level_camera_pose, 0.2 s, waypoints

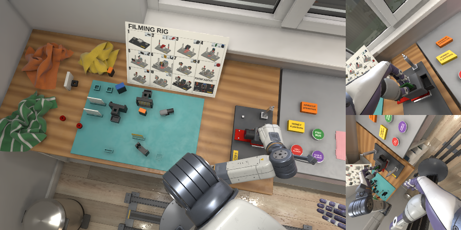R 494 861 -20, -94 -4 33, 4 97 24, 96, tips 15 -12 123, 21 106 124, 4 106 125, -13 107 122, -28 104 102. L 360 989 235, 1 99 12, -7 12 -99, 4, tips 14 -36 125, 24 -54 126, 6 -56 125, -10 -43 56, -22 -41 51. Base. Camera 1139, 0 95 31, 100 0 0
R623715245406496533504597524096t500500500i500500500m500500500r500500500l500500500 L590747309501599512493512401004t500500500i500500500m500500500r500500500l500500500 B500500500

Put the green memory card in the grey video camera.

L589742310501599512492512401018t501506500i500490500m500493500r500503504l500501503
